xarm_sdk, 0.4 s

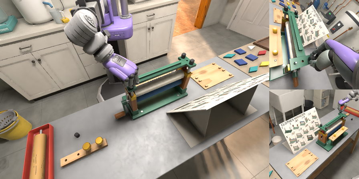R 671 206 250, -3 2 -100, 37 93 0, 9, tips 15 35 122, 24 61 123, 6 56 122, -8 28 64, -17 31 56. Base. Camera 991 240 586, -65 -4 -76, 2 100 -7
arm.set_servo_cartesian([670.8, 205.5, 250.0, 179.8, -2.0, 158.3])
arm.set_gripper_position(79)
arm.move_thumb(14.7, 34.8, 121.6)
arm.move_index(24.5, 61.4, 122.7)
arm.move_middle(5.8, 55.7, 122.1)
arm.move_ring(-8.0, 28.5, 64.5)
arm.move_little(-16.7, 31.0, 56.1)
base.move(0.0, 0.0, 0.0)

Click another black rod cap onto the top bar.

arm.set_servo_cartesian([671.3, 204.8, 243.3, 179.8, -2.0, 158.3])
arm.set_gripper_position(0)
arm.move_thumb(19.7, 60.8, 110.6)
arm.move_index(20.4, 43.4, 116.7)
arm.move_middle(5.8, 47.6, 119.1)
arm.move_ring(-8.0, 29.3, 62.7)
arm.move_little(-16.2, 31.0, 56.8)
